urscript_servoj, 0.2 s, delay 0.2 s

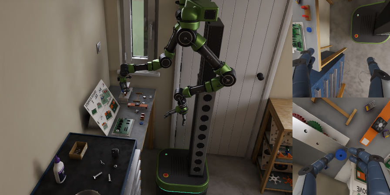R joints -7 13 70 -35 -70 -109, 565 -214 925, -5 4 -100, -55 83 6, 37, tips 0 -27 145, 12 26 146, -12 26 146. L joints -9 -54 120 4 -83 1, 114 201 926, 38 -11 -92, -92 8 -39, 126, tips 0 75 145, 12 -74 147, -12 -74 147. Torso joints 841. Base. Camera 201 1791 2083, 7 -85 -52, -100 -8 0
servoj([-0.1203, 0.2338, 1.2267, -0.6067, -1.2227, -1.8943]) # right
rq_move(181) # right
set_thumb([0.000, -0.027, 0.145]) # right
set_index([0.012, 0.026, 0.146]) # right
set_middle([-0.012, 0.026, 0.146]) # right
servoj([-0.1588, -0.9493, 2.0966, 0.0737, -1.4428, 0.0089]) # left
rq_move(0) # left
set_thumb([0.000, 0.075, 0.145]) # left
set_index([0.012, -0.074, 0.147]) # left
set_middle([-0.012, -0.074, 0.147]) # left
set_torso([0.841])
set_base([0.000, 0.000, 0.0000])

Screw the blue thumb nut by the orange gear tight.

servoj([-0.0463, 0.1407, 1.3338, -0.2223, -0.8496, -2.7781]) # right
rq_move(180) # right
servoj([-0.1563, -0.9491, 2.0964, 0.0727, -1.4427, 0.0068]) # left
